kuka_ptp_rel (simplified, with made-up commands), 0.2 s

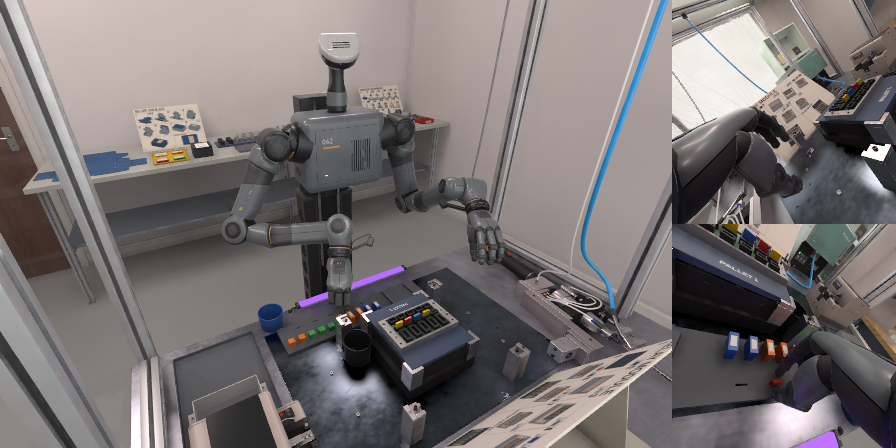R joints 4 36 -50 126 -12 -95 84, 431 -149 29, 0 0 -100, 88 -47 0, 5, tips 17 31 124, 25 62 125, 6 44 75, -13 40 66. L joints -4 13 -2 130 29 -60 -11, 549 205 163, 42 -20 -88, -81 35 -47, 55, tips 17 -11 124, 27 -82 125, 6 -83 125, -16 -84 121. Torso joints 673. Base. Camera 1126 -445 692, -82 33 -47, 38 92 -3

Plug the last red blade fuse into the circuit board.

R: GRIP(0.0)
R: SET_thumb({thumb_x -0.1, thumb_y 2.5, thumb_z 0.0})
R: SET_index({index_x -0.3, index_y -4.6, index_z -0.4})
L: GRIP(55.2)
